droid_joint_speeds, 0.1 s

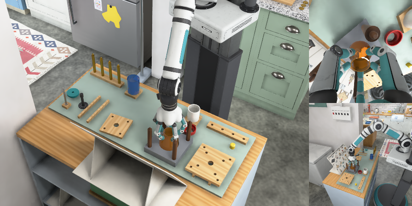R joints -30 54 85 4 40 -77, 578 319 108, -1 5 -100, -24 97 5, 54, tips 0 -35 147, 34 -11 147, 20 29 147, -21 28 146, -34 -11 147. Torso joints 878. Base. Camera 1360 1018 1333, -50 -50 -71, -72 69 2

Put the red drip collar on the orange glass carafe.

[-0.02, -0.07, 0.03, 0.00, 0.03, 0.02, 0.66, 0.000, 0.000, 0.000, 0.000, 0.000, 0.000, 0.000, 0.000, 0.000, 0.000, 0.000, 0.000, 0.000, 0.000, 0.000, 0.000, 0.000, 0.000, 0.00]
